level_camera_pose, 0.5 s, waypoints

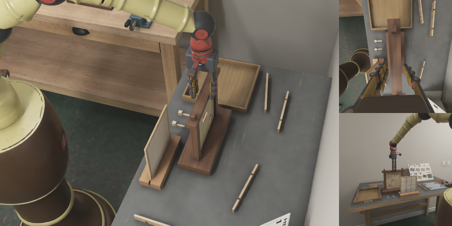R 15 1082 980, 0 100 0, 94 0 -35, 46. Camera 1355, -7 77 64, 100 9 0
R504771495500600500594500465046

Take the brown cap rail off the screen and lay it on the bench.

R504773495500600500594500465027
